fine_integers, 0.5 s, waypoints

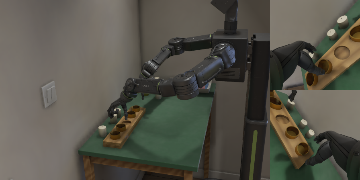R 548 124 98, 1 0 -100, 91 41 1, 67, tips 12 -1 104, 20 79 106, 5 79 106, -8 34 55, -18 33 50. L 553 374 95, -1 9 -100, -100 7 1, 67, tips 12 1 105, 20 -79 106, 5 -79 105, -9 -34 55, -18 -33 50. Base. Camera -8 1644 749, 32 -88 -35, -94 -33 -5
54794,12423,9834,17101,26293,93,6746,1219,-77,10441,1989,7915,10561,493,7944,10573,-797,3404,5503,-1827,3299,4956,55316,37352,9481,-21063,22549,1038,6678,1243,52,10483,2023,-7890,10550,483,-7883,10528,-858,-3388,5526,-1767,-3308,4980,0,0,0

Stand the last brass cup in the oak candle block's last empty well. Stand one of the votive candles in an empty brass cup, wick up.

58103,-8419,10388,20713,23574,81,6774,1229,-137,10437,1985,7932,10558,488,7961,10574,-798,3419,5521,-1813,3327,4926,61352,29286,10006,-22268,22235,61,6699,1240,117,10488,2021,-7908,10548,481,-7900,10528,-861,-3382,5462,-1822,-3306,4998,0,-1,2
